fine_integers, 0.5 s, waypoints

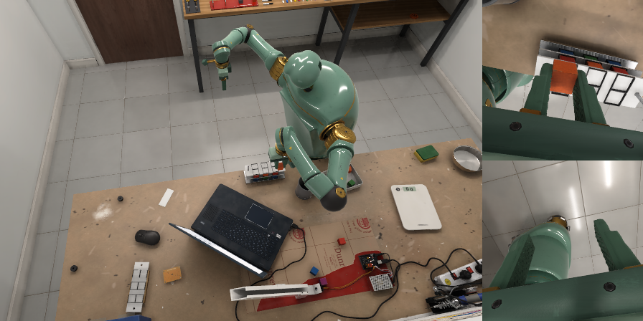R 399 -389 911, 0 0 -100, -29 -96 0, 68. L 381 184 901, 0 2 -100, 96 -29 0, 24. Base. Camera 838 717 2036, -23 -47 -85, -90 44 0
39913,-38904,91093,-31078,4572,5,6827,38099,18369,90106,-25091,-18662,-237,2381,0,0,0

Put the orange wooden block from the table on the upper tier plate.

39908,-38892,91092,-31063,4571,7,6827,38221,15986,86273,-25167,-18728,-130,0,-6,-4,0
